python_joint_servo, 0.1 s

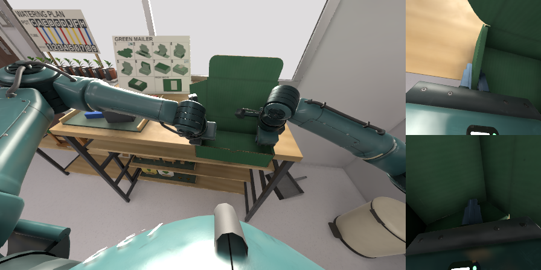R joints 72 36 -69 112 57 -101 159, 486 -142 21, 38 -8 -92, 92 -2 38, 0. L joints 99 30 -103 121 -124 80 -85, 468 69 26, 58 -2 -81, -3 -100 0, 9. Torso joints 255. Base. Head 8 43. Camera 110 12 369, 73 10 -68, 14 -99 0
right.servo_j([1.261, 0.630, -1.200, 1.960, 1.000, -1.770, 2.770])
right.gripper.move(0.000)
left.servo_j([1.731, 0.528, -1.793, 2.109, -2.156, 1.388, -1.490])
left.gripper.move(0.009)
torso.move(0.255)
base.move(0.000, 0.000, 0.000)
head.move(0.141, 0.750)

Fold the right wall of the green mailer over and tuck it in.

right.servo_j([1.241, 0.641, -1.217, 1.969, 0.957, -1.740, 2.778])
left.servo_j([1.732, 0.532, -1.791, 2.096, -2.134, 1.394, -1.495])
left.gripper.move(0.000)
head.move(0.138, 0.748)
